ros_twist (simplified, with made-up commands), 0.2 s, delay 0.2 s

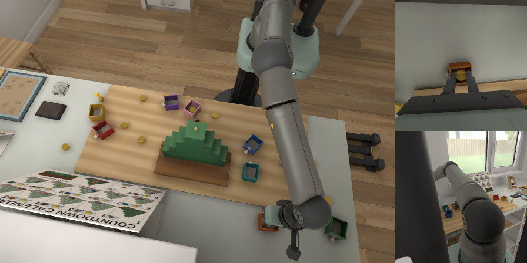R 725 66 44, 0 -12 -99, 7 -99 12, 23. Base. Camera 858 -149 819, -45 -7 -89, -18 98 2

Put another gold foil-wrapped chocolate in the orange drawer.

twist: {linear: {x: -0.003, y: 0.000, z: -0.027}, angular: {x: 0.27, y: -0.01, z: 0.00}}
gripper: {position: 0.018}
cmd_vel: {linear: {x: 0.000, y: 0.000}, angular: {z: 0.00}}
